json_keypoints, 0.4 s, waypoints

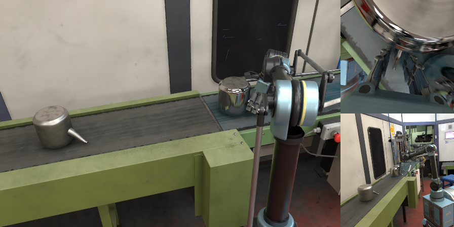R 525 -548 51, 26 -1 -97, -2 -100 0, 40. Camera 170 673 843, 47 -69 -55, -85 -53 -6
{"arm": {"points": [493.2, -546.8, 167.0, 525.1, -518.1, 51.0, 524.0, -577.7, 51.3]}}

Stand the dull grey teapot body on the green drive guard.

{"arm": {"points": [476.8, -538.9, 258.2, 508.4, -505.0, 142.1, 507.7, -574.6, 142.5]}}
